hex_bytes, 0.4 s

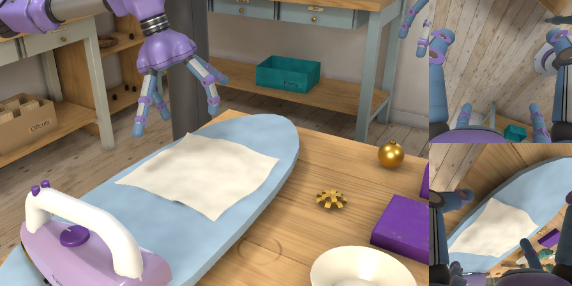R -76 432 939, 30 94 -17, 73 -34 -59, 130, tips 0 -75 179, 146 0 158, 0 74 179, -146 0 158. L 562 358 1144, 0 100 0, -76 0 -65, 195, tips 0 110 179, 110 0 179, 0 -110 179, -110 0 179. Camera 551, -2 48 88, 100 4 0

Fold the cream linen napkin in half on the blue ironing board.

64C9E78B09727DC7D4553800800800800800800800800800800800800800801800800800800000800800800800800800800800800800800800
